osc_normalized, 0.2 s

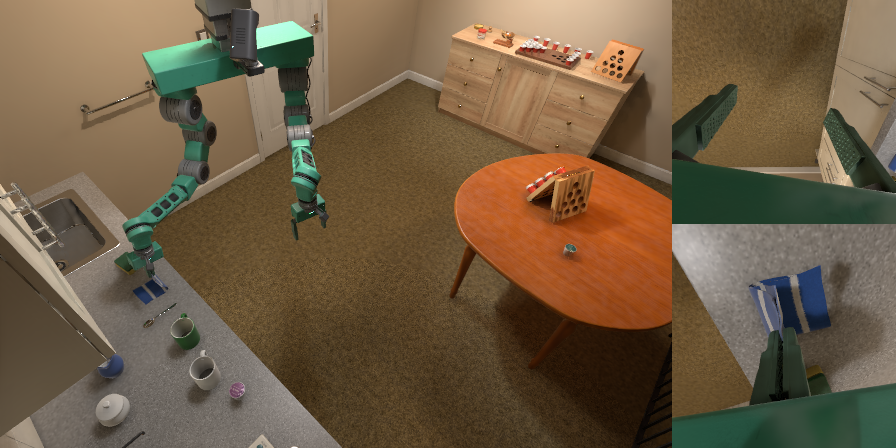R 310 -578 70, 5 -16 -99, 26 -95 17, 3. L 567 -7 255, 0 0 -100, 0 -100 0, 104. Base. Camera 1421 -411 1301, -58 35 -73, 52 86 0

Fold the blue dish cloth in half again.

[0.024, -0.104, -0.048, 0.247, 0.057, -0.028, 1.00, 0.000, 0.000, 0.000, 0.000, 0.000, 0.000, -1.00, 0.000, 0.000, 0.000]
